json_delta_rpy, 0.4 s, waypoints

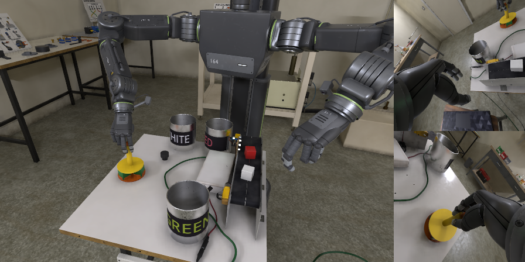R 537 -162 763, 1 0 -100, 82 57 0, 8, tips 12 27 104, 20 44 105, 4 50 105, -9 36 47, -18 35 43. L 548 340 902, 0 0 -100, -77 64 0, 44, tips 13 -11 104, 20 -68 106, 5 -68 105, -8 -34 55, -19 -34 49. Base. Camera 1010 344 1196, -77 -42 -48, -48 87 2

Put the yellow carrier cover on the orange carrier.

{"right": {"position": {"x": -0.3, "y": -0.1, "z": -0.4}, "grip": 0.15, "thumb": {"thumb_x": -0.1, "thumb_y": -2.5, "thumb_z": 0.2}, "index": {"index_x": 0.3, "index_y": 3.1, "index_z": 0.3}, "middle": {"middle_x": -0.1, "middle_y": 2.7, "middle_z": 0.4}, "ring": {"ring_x": -0.2, "ring_y": 0.2, "ring_z": -0.3}, "little": {"little_x": 0.6, "little_y": -0.8, "little_z": 0.7}}, "left": {"position": {"x": 0.1, "y": 0.0, "z": 0.0}, "thumb": {"thumb_x": 0.1, "thumb_y": 0.5, "thumb_z": 0.0}, "index": {"index_x": 0.0, "index_y": -0.2, "index_z": 0.0}, "ring": {"ring_x": -0.1, "ring_y": -0.3, "ring_z": -0.4}, "little": {"little_x": 0.3, "little_y": 0.1, "little_z": -0.2}}}
